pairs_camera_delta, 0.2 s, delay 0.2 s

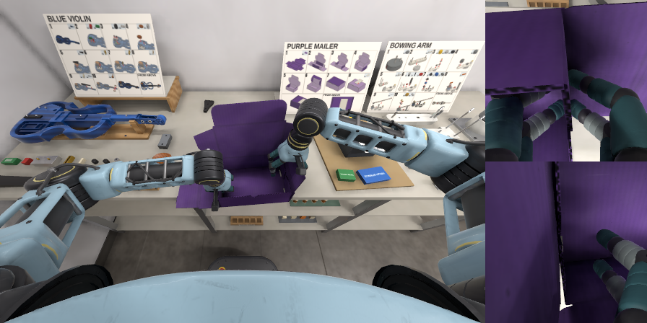R 140 26 552, -7 57 82, -100 -1 -8, 60, tips 18 -38 131, 19 38 131, -19 38 131, -19 -38 131. L -76 85 575, 0 32 95, -100 1 0, 0, tips 19 6 127, 19 -6 127, -19 -5 128, -19 8 129. Base. Head 0 55. Camera 540, 0 -57 -82

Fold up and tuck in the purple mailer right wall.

R: position x=+1 y=-29 z=-38 rotation rx=-1.7 ry=-19.1 rz=+12.6 grip=-14 thumb thumb_x=+0 thumb_y=+7 thumb_z=+0 index index_x=+0 index_y=-10 index_z=-1 middle middle_x=+0 middle_y=-10 middle_z=-1 ring ring_x=+0 ring_y=+10 ring_z=-1 | L: position x=+0 y=+5 z=+9 rotation rx=+0.3 ry=+0.0 rz=+0.0 thumb thumb_x=+0 thumb_y=-15 thumb_z=-8 index index_x=+0 index_y=+25 index_z=-15 middle middle_x=+0 middle_y=+25 middle_z=-17 ring ring_x=+0 ring_y=-26 ring_z=-17 | base forward=+0 left=+0 turn_left=+0.0
